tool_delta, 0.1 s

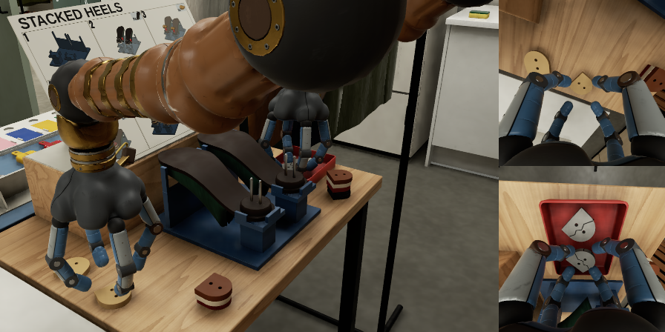R 94 493 1025, -7 99 -11, 22 -9 -97, 47, tips 0 -31 178, 39 0 178, 0 35 179, -35 0 178. L -216 475 618, 0 100 0, 82 1 57, 62, tips 0 41 179, 41 0 179, 0 -41 179, -41 0 179. Camera 529, 0 44 90, 100 1 0

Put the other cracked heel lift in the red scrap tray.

R500500500500500500486t500501499i500500500m500497499r499500500 L499500504500500500495t500497499i496500498m500504499r504500499
